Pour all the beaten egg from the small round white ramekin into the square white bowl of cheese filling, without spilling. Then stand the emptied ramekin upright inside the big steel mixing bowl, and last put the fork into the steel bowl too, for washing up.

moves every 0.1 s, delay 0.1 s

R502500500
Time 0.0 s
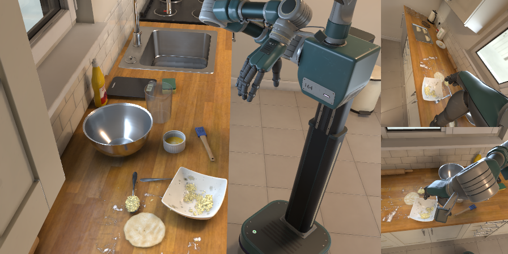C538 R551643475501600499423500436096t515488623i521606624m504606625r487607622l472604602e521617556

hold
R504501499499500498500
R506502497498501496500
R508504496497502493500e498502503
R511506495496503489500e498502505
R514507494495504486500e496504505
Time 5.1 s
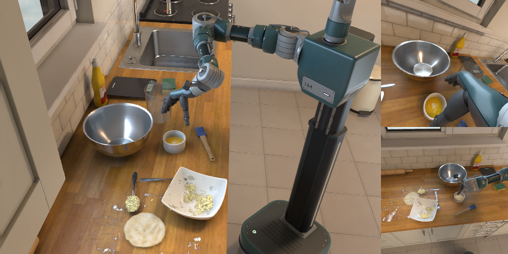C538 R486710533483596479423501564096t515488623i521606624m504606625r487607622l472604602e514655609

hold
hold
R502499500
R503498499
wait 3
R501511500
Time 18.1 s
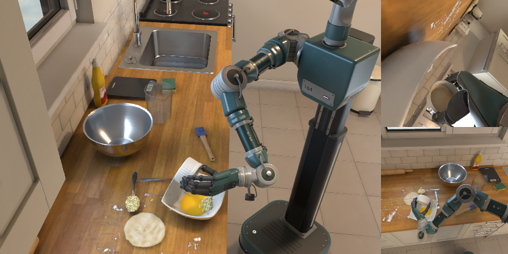C538 R504711458414496550450500414081t516503625i521599626m504599625r488594622l473595607e533664518

hold
hold
R501499502
hold
hold
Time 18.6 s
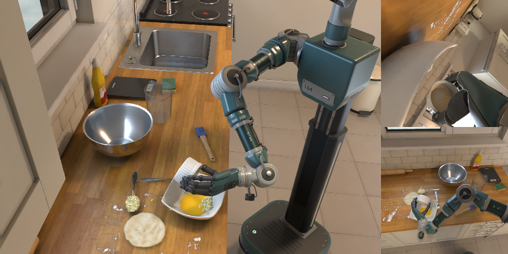C538 R504711458414496550450500414081t516503625i521599626m504599625r488594622l473595607e533664518

hold
hold
hold
hold
hold
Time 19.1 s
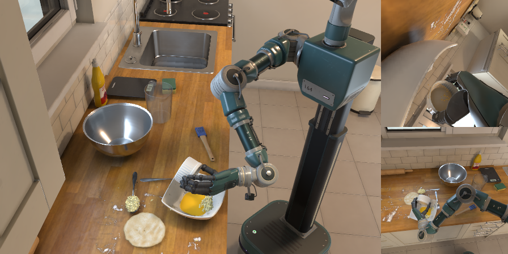C538 R504711459414496550450500414081t516503625i521599626m504599625r488594622l473595607e532664519

hold
R499498501497500494500
R497497503493500488500
R495497504491500485500
R496498504490500484500
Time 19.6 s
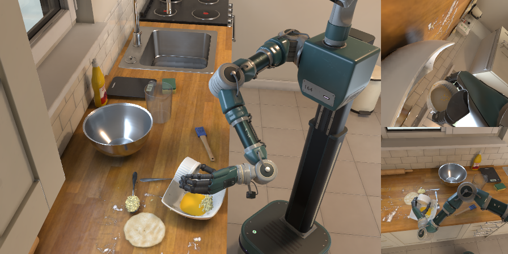C538 R503711459414506550450500414081t516503625i521599626m504599625r488594622l473595607e530662521

R496498504490500484500e485493519
R496497504490500484500e485494520
R496490504490501484500e486492520
R495480505489502485500e485489523
R490466510488503485500
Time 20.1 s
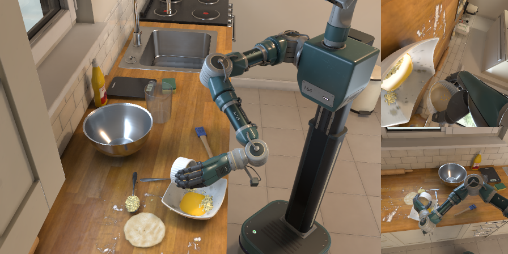C538 R500711461421540546450500414081t516503625i521599626m504599626r488594622l473595607e522659532

R485459517488503485500t498541494i499481502m500483500r501495500
R477460525488504486500
R471470532488504486500e483488550
R467481536488504486500e485493556
R466487537488504486500
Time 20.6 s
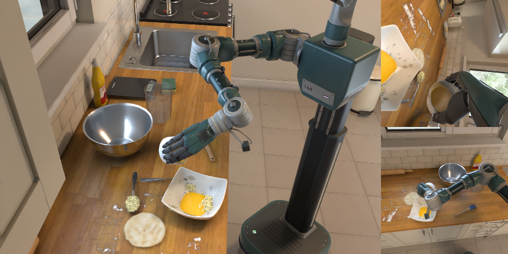C538 R490695471439569538444496417081t514503625i521599626m504599626r488594622l473595607e512651554

R466493538488504486500
R465496539488504486500t501540494
R464497539488504486500
R464497539488504486500e503505547
R464497539488504486500e505504542
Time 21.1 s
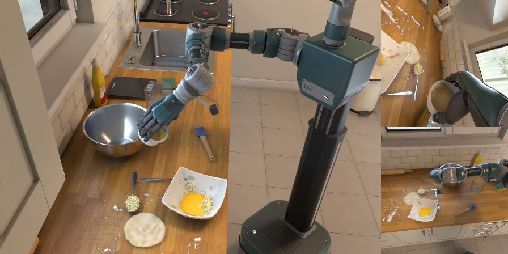C538 R471692491462589524437494423081t514503625i521598626m504599626r488594622l473595607e509653583

R464497539488504486500e506505536
R464498539488504486500e507504531
R464499540488504487500
R464501540488505487500t502541494
R465506539488505486500
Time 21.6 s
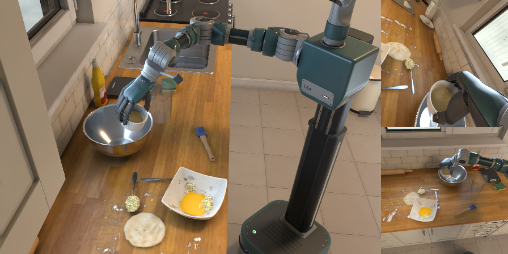C538 R452692512489599504430495429081t514503625i521598626m504599626r488594622l473595607e512655601

R467515536488504486500
R470524532488504487500
R478530525490504489500
R486533517492503491500
R494531509495501495500
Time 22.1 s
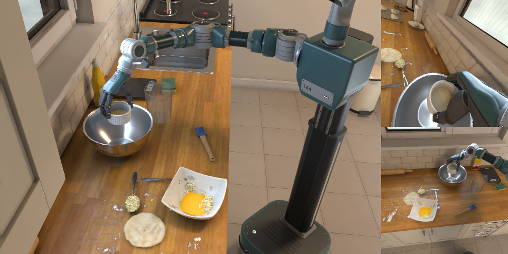C538 R436703529513598483424499435081t514503625i521598626m504599626r488594622l473595607e513662605

R498526504
R501514501t503541494
hold
hold
hold
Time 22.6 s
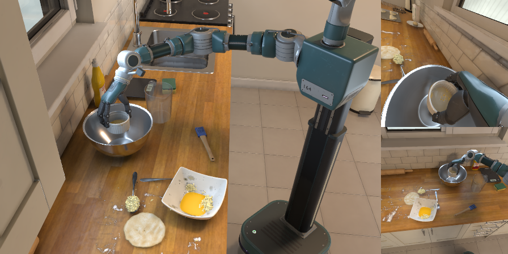C538 R434714531518596478423499436081t515503625i521598626m504599626r488594622l473595607e513667604

hold
hold
R503498499
R503497499
hold
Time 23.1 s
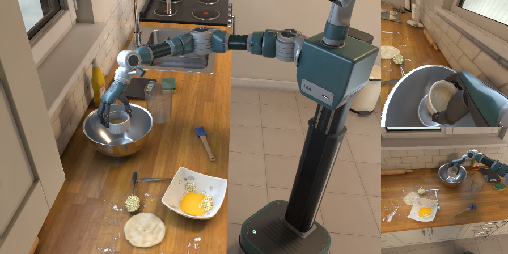C538 R434714531517596479423500436081t516503625i521598626m504599626r488594622l473595607e513667604

hold
hold
hold
hold
hold
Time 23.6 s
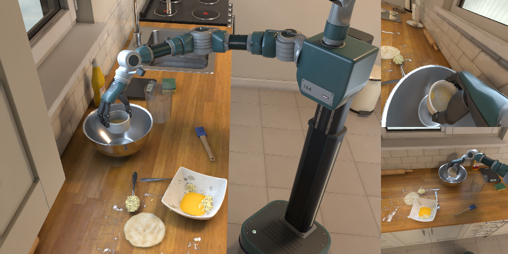C538 R434714531517596479423500436081t516503625i521598626m504599626r488594622l473595607e513666604

hold
R503507500
R503516499e499504496
R503523499
R502525499
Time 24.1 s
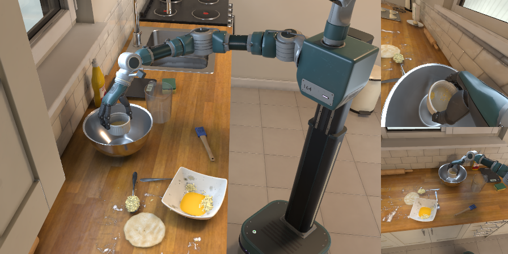C538 R434717531517596479423500436081t516503625i521598626m504599626r488594622l473595607e513667604

R502526500
R502523500
R502520500500500500500
R503518500
R502515500
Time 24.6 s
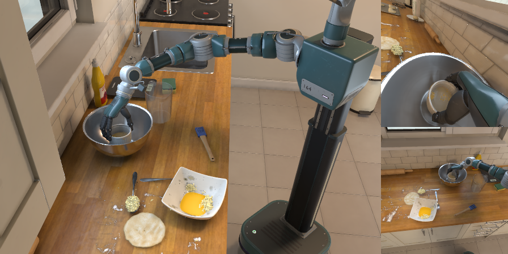C538 R434731531518596479423500436081t516503625i521598626m504599626r488594622l473595607e513672602

R502512500
R502509500
R502507500t500531497i499487502m500487500r500496500
R502503500t500511500i500496501m500496500r500499500
Rt500499500i500501500m500501500r500501500
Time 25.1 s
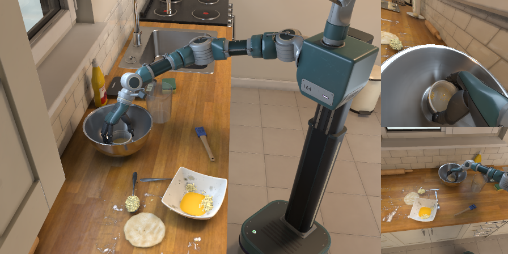C538 R434738531518596479424500436081t516502625i521599626m504599626r488593622l473595607e513676600

Rt500499500i500501500r500502500l500502500
Rt500499500i500501500m500502500r500502500l500503499
Rt500499500i500502500m500503500r500503500
Rt500494500i500504499m500505500r500507500l500505498
Rt500489499i500504499m500505500r500510500l500508496
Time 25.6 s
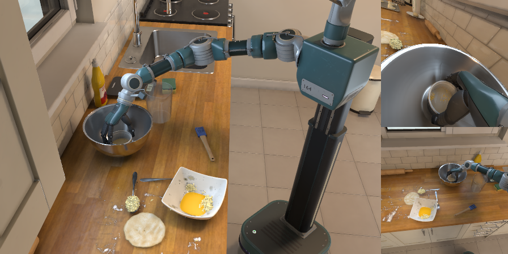C538 R434738531518596479423500436088t516499624i521602625m504601626r487596622l473597606e513676600

Rl499507496
hold
Rl499502499
Ri500499500
hold
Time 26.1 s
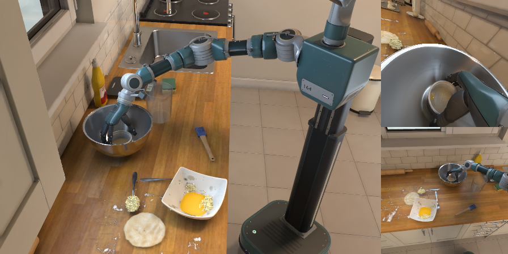C538 R434738531518596479423500436096t516488623i521606624m504606626r487606622l472603603e513676600

hold
hold
hold
R502497500
R502487500
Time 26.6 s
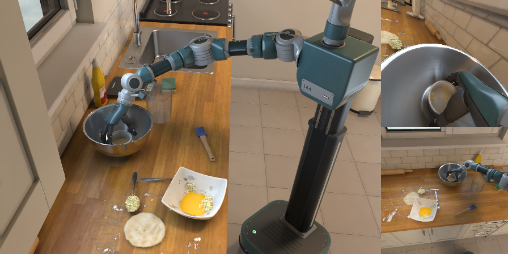C538 R434738531518596479423500436096t516488623i521605624m504606626r487606622l472605602e513676600

R502474500
R504460498501499501500e497483504
R506453496501496501500e498481503
R510451491501491503500e498483501
R516453485502487504500e497484498
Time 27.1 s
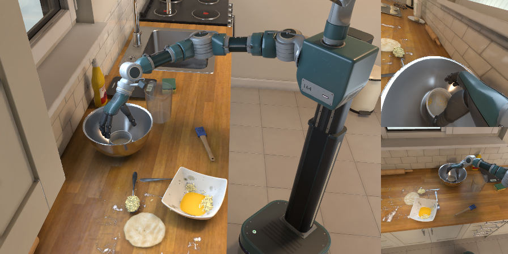C538 R435723530517596480425500434096t516488623i521605624m504606626r487606622l472605602e513669603

R523459478503486504500
R529467472503485504500
R534478467502485505500
R536485464502485505500
R538493463502485504500
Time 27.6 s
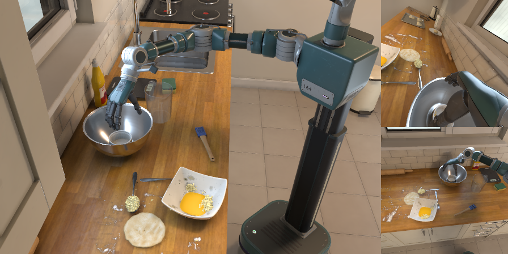C538 R447704518513598488444497417096t516488623i521605624m504606626r487606622l472605602e512663602

R538498461502485504500e497498487
R538503462502485504500
R538506463502485504500
R536515466502486504500
R532522469502486505500
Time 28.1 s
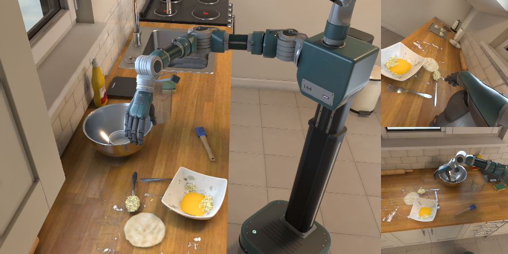C538 R465704498508600495469498405096t516488623i521605624m504606626r487606622l472605602e510663595

R524528476502487504500
R517532484502488504500
R510530492501490503500e500511490
R506525496501493502500e500508492
R503514499500496502500
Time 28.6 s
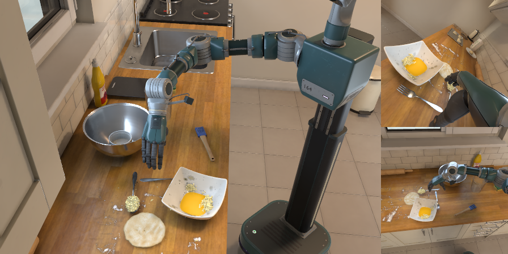C538 R476719487501600500492500400096t516488623i521605624m504606626r487606622l472605602e510669587

hold
R502499500500500500500
hold
hold
hold
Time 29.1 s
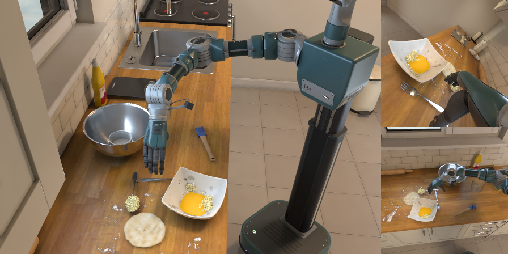C538 R476723487500600500495500400096t516488623i521605624m504606626r487606622l472605602e510670586

hold
hold
Ri499500500m500489500r500497500l500499500
Ri497500500m500467492r500476499l501487506
Ri495500500m501443467r501443480l504457503
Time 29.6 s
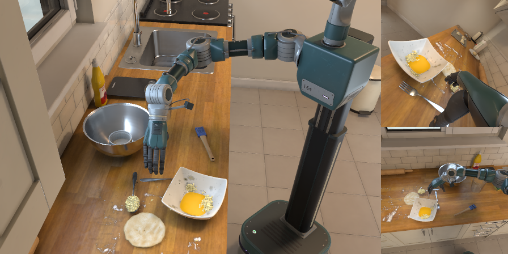C538 R476723487500600500495500400096t516488623i521605624m504603626r487605622l472604602e510670586

Ri495500500m502453453r503442455l507439480
Rm502476461r503465449l506452456
Rm501495482r502491467l503480458
Rm501499494r500500487l501498479
Rl500502494
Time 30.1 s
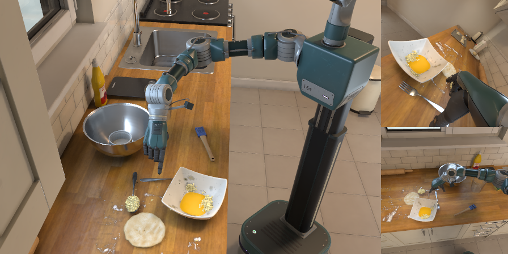C538 R476723487500600500495500400072t516488623i515605624m506544577r490540570l479537568e510670586

R502502500t499508501i500496501l500501496
R502510499t499514502i500491502l500501497
R502518499t500514500i500488501
R502525499t500512495i500487496
R502527499t500511488i500489492
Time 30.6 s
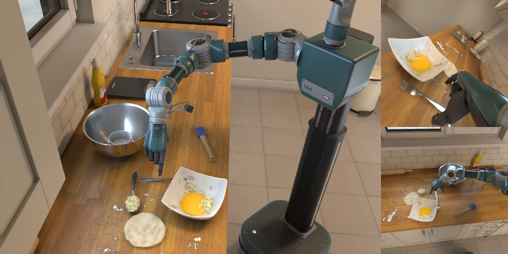C538 R477727487500600500495500400054t515501625i515596626m507543575r490540566l478539560e510672586

R503527499t501511484i501489485
R502525499t501509487i501489486
R502523499500501501500i501490491
R502520500t500503498i500497497
R502517500t500505500i500496500
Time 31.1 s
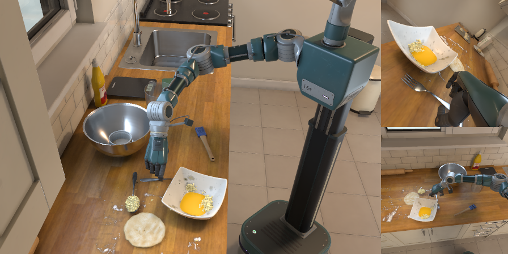C538 R477741486500600500495500400027t516517607i516575608m507543575r490540566l478539560e511678584

R501514500t500503499i500498499m500500499r500500499e501505496
R501512500t500499500i500499500e501503496
R502508500t500499500i500499500
R502505500t500501500i500497500
Ri500499500m500500501
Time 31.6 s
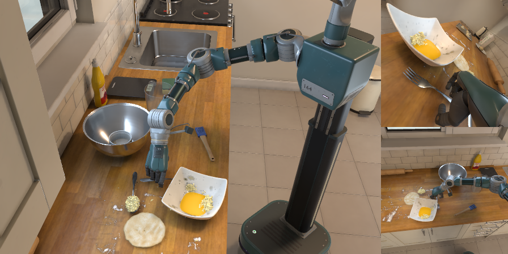C538 R477748487500600500494500400024t516519607i517572608m507543574r490540566l478539559e512681583

Ri500498499m499500500
Ri500499500
Rt501505500i501495500
hold
Rt501504500i501495500
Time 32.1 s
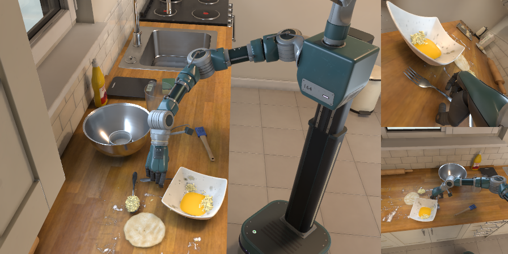C538 R477749486500600500494500400019t516522606i517569607m506543574r490540566l478539559e512681583

Rt500503500i500495500
Rt500502500i500495500
R502499500t500503500i500495500
Rt501503500i501495500
Rt501504500i501495500
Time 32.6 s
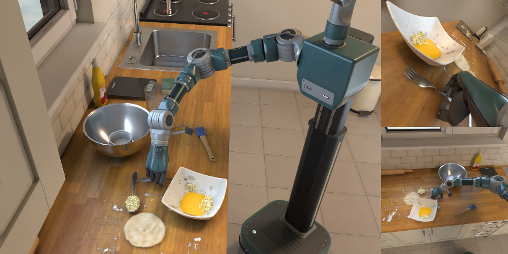C538 R477749486500600500494500400009t517528606i518561608m506543574r490540566l478539559e512681583

Rt500504500i500495500
Rt500504500i500495500
Rt500504500i501495500
Rt500504500i501495500
Rt500504500i500499500
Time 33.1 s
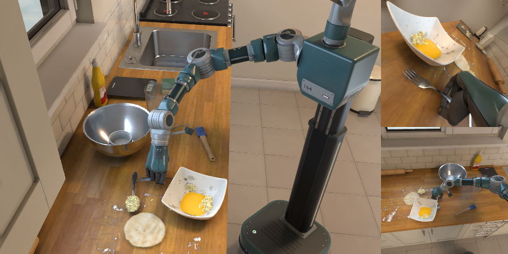C538 R477749486500600500494500400000t518534607i519554608m506543573r490540566l478539559e512681583

Rt500501498i500498498
Rt501503497i501495496m501500498r500500498l501500498
Rt501505496i502493495m501500497r500500497
Ri501494496m500500497r500500497l501500497
Rt500506497i500494497m500500497r500500497
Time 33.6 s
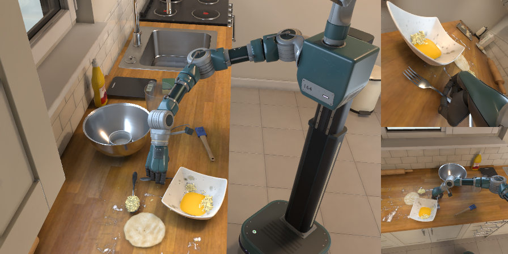C538 R477749486500600500494500400000t518535605i520552607m507543572r490540564l479539558e512681583

Rt500506498m500500497r500500497l501500498
Rm500500497r500500497l500500498
Rt501503500i501497499m500500497r500500497l500500498
hold
R501499501t500502500m500501499r500502499l500501499
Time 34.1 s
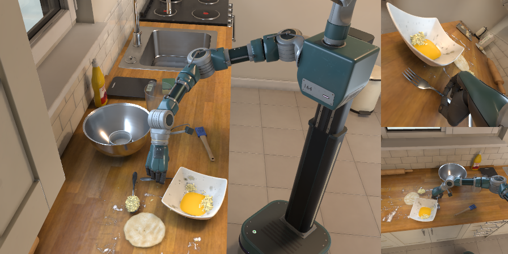C538 R477748486500600500494500400000t518537605i519552607m506543567r490540560l479539554e512681583

R500494503
R498487505
R496477507t500503499i500496498m500500501r500500501l500500501
R494469509
R491462512t501504498i500496498
